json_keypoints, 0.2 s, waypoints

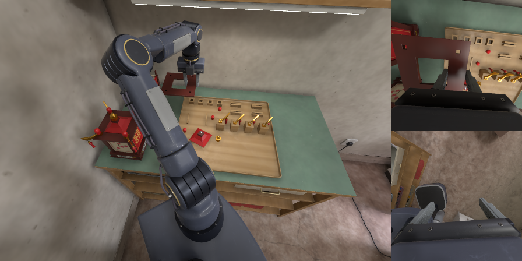R 342 -463 348, 0 0 -100, 0 -100 0, 110. L 283 627 213, 0 0 -100, 83 -56 0, 42. Base. Head 62 55. Camera 5 65 723, 27 51 -82, 88 -47 0
{"right": {"points": [342.2, -462.9, 467.7, 342.0, -397.9, 347.7, 342.0, -527.9, 347.7]}, "left": {"points": [283.0, 627.6, 332.7, 308.5, 609.6, 212.7, 257.1, 644.6, 212.7]}, "base": [0.0, 0.0, 0.000], "head": [1.081, 0.959]}

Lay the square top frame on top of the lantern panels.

{"right": {"points": [342.3, -463.0, 467.6, 342.0, -398.0, 347.7, 342.0, -528.0, 347.6]}, "left": {"points": [258.5, 664.1, 336.8, 279.3, 649.5, 216.7, 236.1, 678.8, 217.0]}}
